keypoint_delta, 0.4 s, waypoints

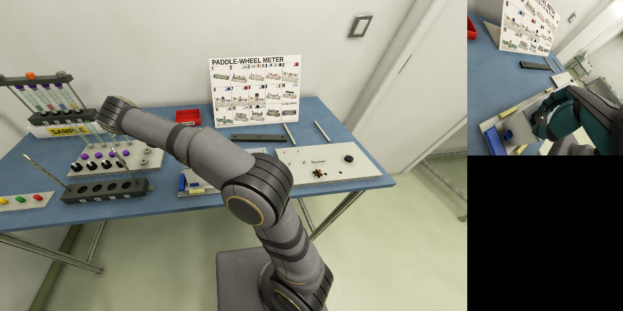R -143 391 357, 0 100 0, 90 0 43, 23, tips 10 21 104, 19 56 105, 6 56 105. Base. Head -7 47. Camera 529, 0 73 68, 100 0 0

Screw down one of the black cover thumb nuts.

R500499501495501497503501501t500499500i500501500m500501500 B500500500
